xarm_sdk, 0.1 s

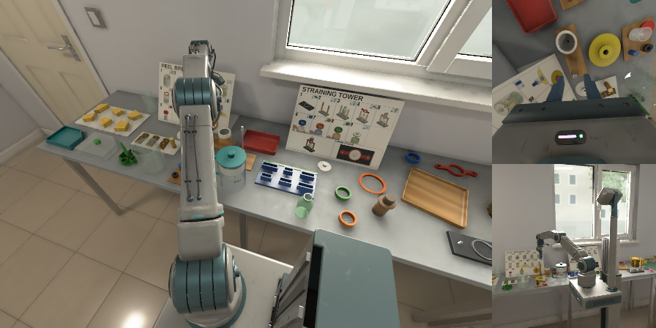R 348 -620 215, 0 0 -100, 28 96 0, 38. Base. Head -72 49. Camera -52 76 734, 21 -63 -75, -95 -32 0
arm.set_servo_cartesian([347.9, -620.0, 214.7, 179.9, -0.2, 163.9])
arm.set_gripper_position(294)
base.move(0.0, 0.0, 0.0)
head.move(-71.5, 48.7)

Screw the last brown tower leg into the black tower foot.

arm.set_servo_cartesian([358.4, -621.1, 179.7, 179.9, -0.2, 163.9])
